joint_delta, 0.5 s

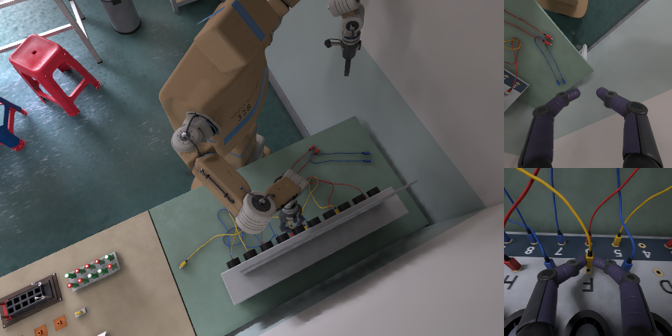R joints 99 27 -126 107 -69 -23 119, 429 -307 924, 32 -26 -91, 63 78 0, 6, tips 0 -9 145, 0 14 145. L joints 148 39 -123 122 -74 27 90, 365 300 1172, 20 5 -98, -26 97 0, 24, tips 0 21 146, 0 -20 146. Torso joints 576. Base. Camera 358 -555 2144, -14 31 -94, 90 43 1

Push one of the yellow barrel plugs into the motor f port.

R495521496451529507434494t500516492i500477488 L498497499495500500498501t500500500i500500500 B500500500
